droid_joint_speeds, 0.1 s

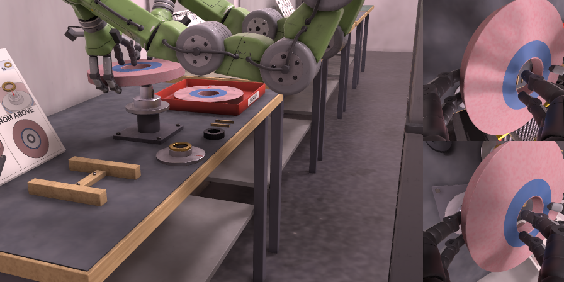R joints 2 23 63 35 146 160 36, 602 -83 208, 0 53 -85, 0 85 53, 79, tips 19 -48 146, 18 48 147, -18 48 147, -18 -47 146. L joints 2 23 64 34 148 158 -143, 603 84 207, 0 -53 -85, 1 -85 53, 80, tips 18 48 147, 18 -48 146, -18 -48 147, -18 48 147. Torso joints 693. Base. Camera -49 1105 439, 35 -88 -33, -93 -37 -2

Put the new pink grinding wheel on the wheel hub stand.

[0.00, 0.00, 0.00, 0.00, 0.00, 0.00, 0.00, 0.49, 0.000, 0.000, 0.000, 0.000, 0.000, 0.000, 0.000, 0.000, 0.000, 0.000, 0.000, 0.000, 0.00, 0.00, 0.00, 0.00, 0.00, 0.00, 0.00, 0.48, 0.000, 0.000, 0.000, 0.000, 0.000, 0.000, 0.000, 0.000, 0.000, 0.000, 0.000, 0.000, 0.000, 0.000, -0.008, 0.00]
